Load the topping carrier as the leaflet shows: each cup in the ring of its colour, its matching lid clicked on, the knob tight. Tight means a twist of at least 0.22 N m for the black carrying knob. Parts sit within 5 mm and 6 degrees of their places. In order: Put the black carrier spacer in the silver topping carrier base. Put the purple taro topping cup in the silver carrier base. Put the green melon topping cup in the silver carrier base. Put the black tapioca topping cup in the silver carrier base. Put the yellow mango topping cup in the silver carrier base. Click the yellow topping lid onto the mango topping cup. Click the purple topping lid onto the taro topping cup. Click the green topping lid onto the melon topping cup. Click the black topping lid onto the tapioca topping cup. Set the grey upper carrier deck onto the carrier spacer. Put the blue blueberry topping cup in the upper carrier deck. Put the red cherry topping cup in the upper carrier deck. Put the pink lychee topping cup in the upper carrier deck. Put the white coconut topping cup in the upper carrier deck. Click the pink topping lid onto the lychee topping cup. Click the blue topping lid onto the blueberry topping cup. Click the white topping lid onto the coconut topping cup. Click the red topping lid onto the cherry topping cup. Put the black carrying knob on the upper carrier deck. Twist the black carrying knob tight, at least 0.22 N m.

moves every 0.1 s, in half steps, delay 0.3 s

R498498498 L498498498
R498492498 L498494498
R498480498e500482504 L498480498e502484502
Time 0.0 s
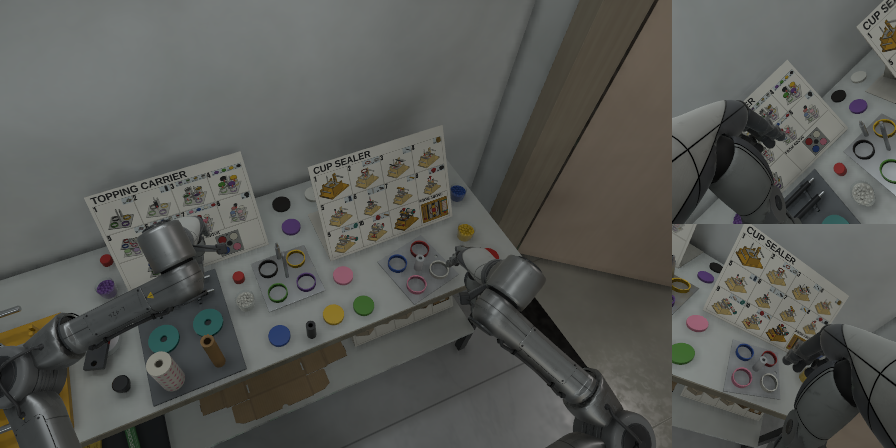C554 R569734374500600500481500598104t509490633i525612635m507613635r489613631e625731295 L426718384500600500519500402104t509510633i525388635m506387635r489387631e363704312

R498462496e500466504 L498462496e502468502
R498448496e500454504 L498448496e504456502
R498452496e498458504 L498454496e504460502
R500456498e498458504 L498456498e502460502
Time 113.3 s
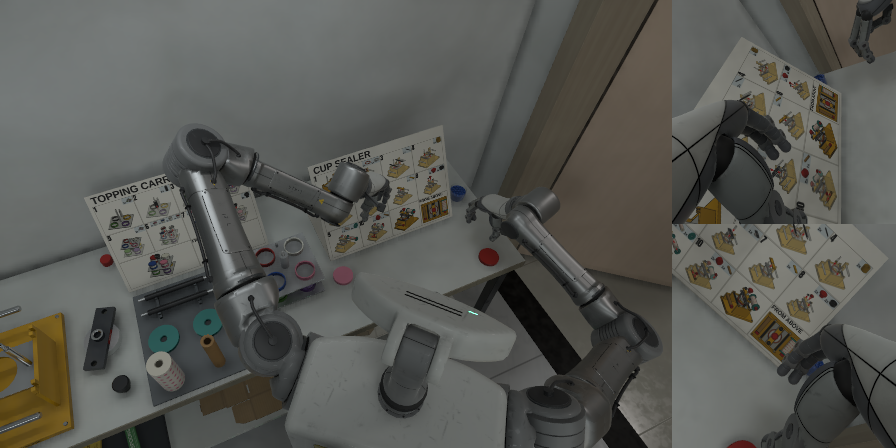C554 R602772442501600500447500585065t512510634i526592636m507591636r489544571e653740343 L524753444500600501445500416066t512490634i526409636m507408635r489457571e431665406

B540454482
B541453482
B540454483
B537458484
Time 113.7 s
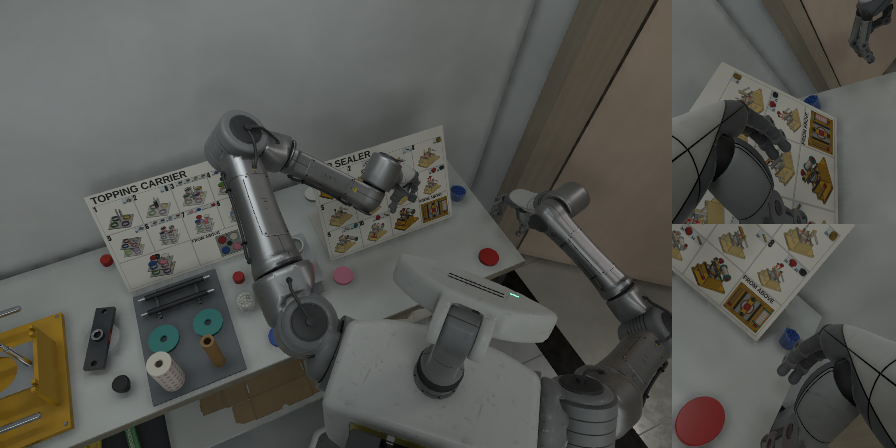C554 R625773447500600500450500587065t512510634i526592636m507591636r489544571e672740346 L548753453500600500442500419066t512490634i526409636m507408635r489457571e453665417

B531464486
B523473489
B514484494
B506494497
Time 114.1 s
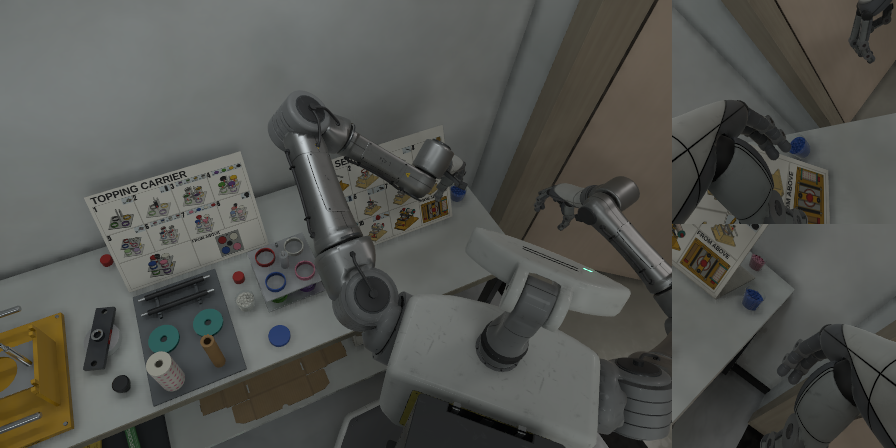C554 R657773452500600500455500589065t512510634i526592636m507591636r489544571e698740349 L579753461499600500438500422066t512490634i526409636m507408635r489457571e482665431

hold
hold
hold
hold
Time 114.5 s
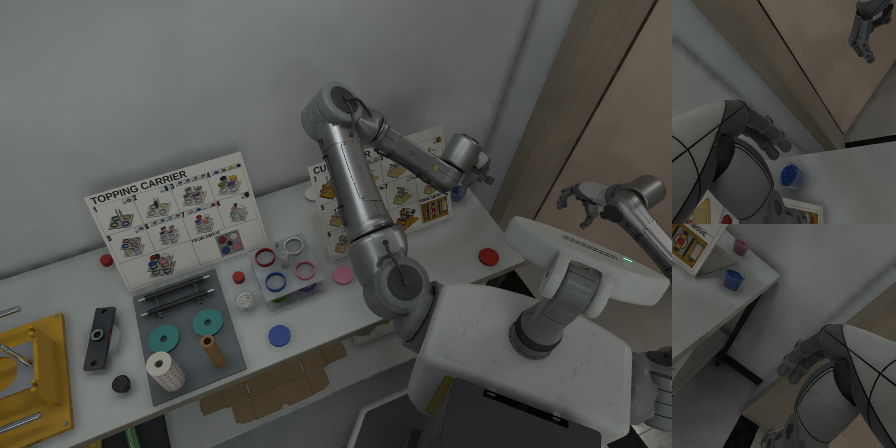C554 R670773454500600500457500590065t512510634i526592636m507591636r489544571e708740350 L593753464499600500436500423066t512490634i526409636m507408635r489457571e495665436

hold
hold
hold
hold
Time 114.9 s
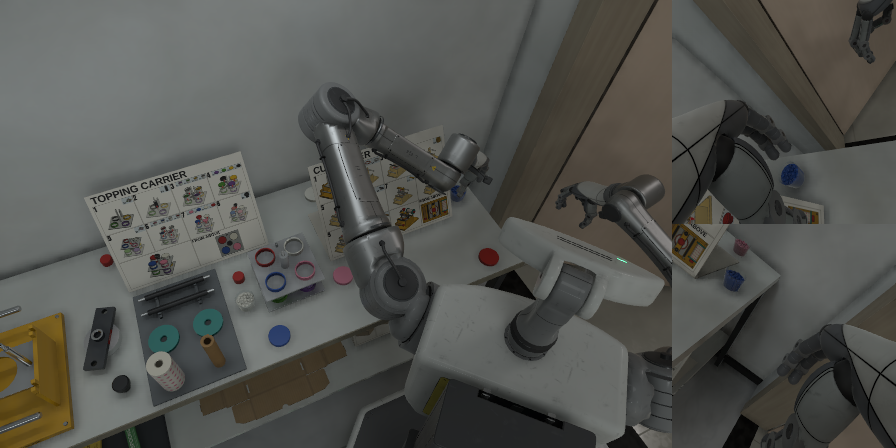C554 R669773454500600500457500590065t512510634i526592636m507591636r489544571e708740350 L592753464500600500436500423066t512490634i526409636m507408635r489457571e495665436

hold
R490502503 L496484500
R477506510 L490468501
R453508525500504500500 L475442507
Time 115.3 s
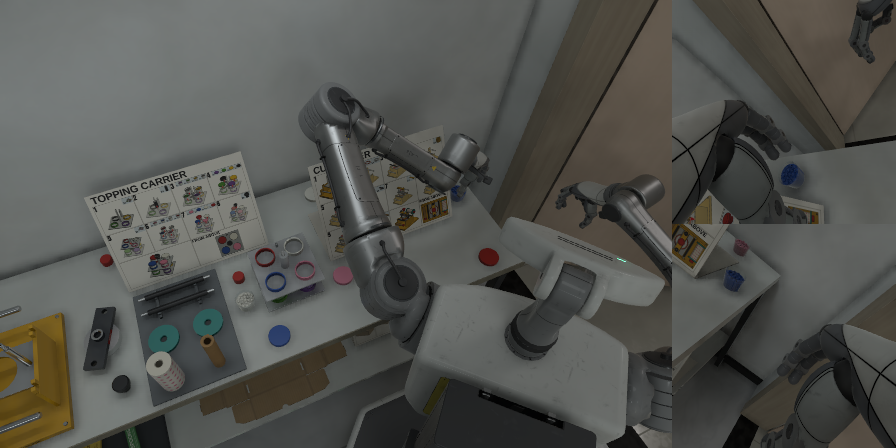C554 R669773454500600500457500590065t512510634i526592636m507591636r489544571e708740350 L592753464500600500436500423066t512490634i526409636m507408635r489457571e495665436

R429512539500506500500 L460424514
R410510548500510500500 L447408520e455442453
R402508552502514498500 L441402522e453442449
R398506551502516498500 L445410520e457454453
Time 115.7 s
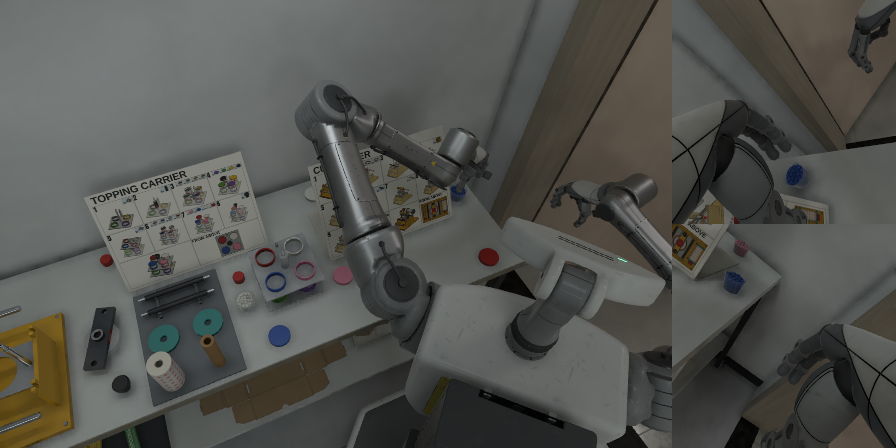C554 R664774457500600500458500591065t512510634i526592636m507591636r489544571e705741353 L590747465500600500436500423066t512490634i526409636m507408635r489457571e492661434

R398506551502518500500 L452428515e466470462
R398508553502518500500 L466452512e481482476
R398508553502518500500 L481468508
R398508553502516500500 L492484503
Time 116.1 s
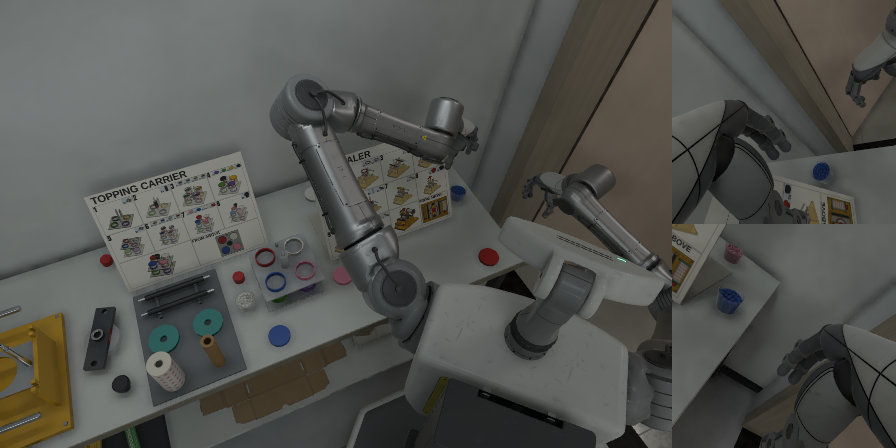C554 R645777467500600499466501594065t512510634i526592636m507591636r489544571e692744367 L579728470500600501436501423066t512490634i526408636m507408635r489457571e481650423

R400508551502516500500
R402506550502518498500
R404506546502518498500
R415504541502514500500
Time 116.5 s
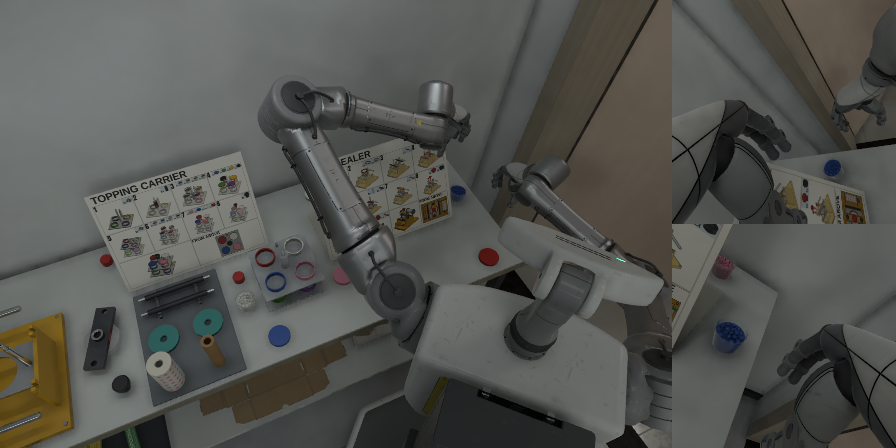C554 R623779479499600499478501598065t512510634i526592636m507591636r489544571e673746379 L573721472500600500436500423066t512490634i526408636m507408635r489457571e477648419

R430504533504512500500
R451504523504510500500
R470504513
R487500505
